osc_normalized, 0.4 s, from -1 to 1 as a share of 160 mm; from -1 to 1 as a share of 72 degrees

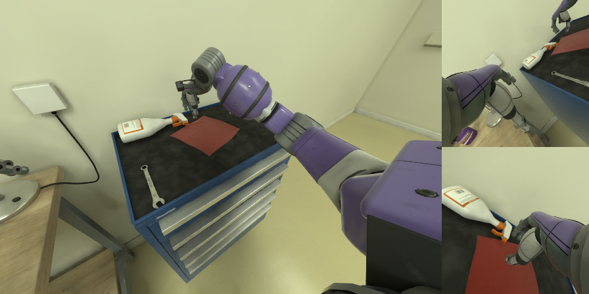R 648 -254 108, 16 -1 -99, 99 -5 16, 47, tips 15 16 125, 24 78 126, 6 77 125, -10 41 67. L 450 170 157, 25 -8 -97, -92 30 -26, 96, tips 15 13 123, 24 -104 125, 7 -106 125, -10 -40 66. Camera 153 -48 371, 63 -44 -65, -57 -82 0

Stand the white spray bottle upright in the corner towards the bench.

[0.345, 0.232, -0.008, 0.000, 0.000, 0.000, 0.11, 0.000, -0.015, 0.000, 0.000, 0.007, 0.000, 0.000, 0.007, 0.000, 0.000, 0.000, 0.000, 0.000, 0.000, 0.000, 0.000, 0.000, 0.000, -1.00, 0.000, 0.000, 0.000, 0.000, 0.000, 0.000, 0.000, 0.000, 0.000, 0.000, 0.000, 0.000]
